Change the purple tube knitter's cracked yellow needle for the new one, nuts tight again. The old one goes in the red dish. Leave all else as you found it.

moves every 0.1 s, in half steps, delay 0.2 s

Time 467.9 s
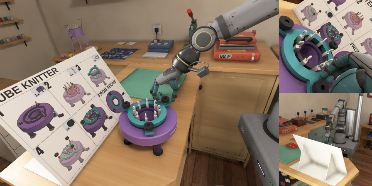C531 R514574362500600501401500510036t512515605i518564606m503564606e611499343

Rt500503500i500496500m501497500
Rt500506500i500493500m501494500
Ri500493500
Rt500505500i500493500m500494500
Rt500505500i500493500m500494500
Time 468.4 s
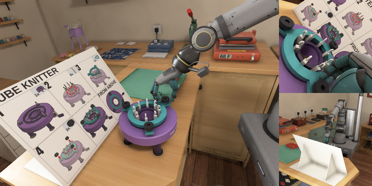C531 R514574362500600501401500510029t513518605i518559606m504560606e611499343

Rt500499500i500493500m500494500
R498500501499502498500i500498499m500496499
R500500500499520498500t501509498i499493497
R500500500499540498500t502518496i499489496m500496498
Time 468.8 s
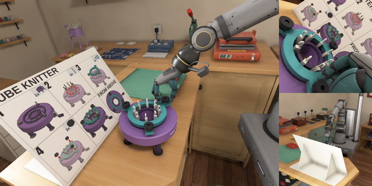C531 R513574362500600501401500510023t512519605i518555607m504555606e611499343

R500500500500558500500t502524493i499485495m500494497
R500500500500566500500t503522493m500493497
R498500501501570502500i499484495m500492497
R498498501501572502500t505521493
